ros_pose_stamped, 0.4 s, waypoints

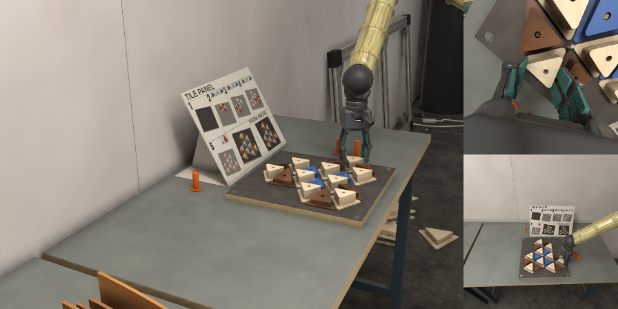R 627 -264 55, -1 1 -100, 100 -5 -1, 53. Base. Camera 1097 1192 625, -6 -93 -35, -100 8 -3
pose: {position: {x: 0.6269, y: -0.2641, z: 0.0554}, orientation: {x: -0.724, y: -0.690, z: 0.000, w: 0.006}}
gripper: {position: 0.0532}
base: {forward: 0.0000, left: 0.0000, turn_left: 0.000}

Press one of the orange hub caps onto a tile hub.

pose: {position: {x: 0.6118, y: -0.3026, z: 0.1036}, orientation: {x: -0.765, y: -0.644, z: -0.001, w: 0.005}}
gripper: {position: 0.0402}
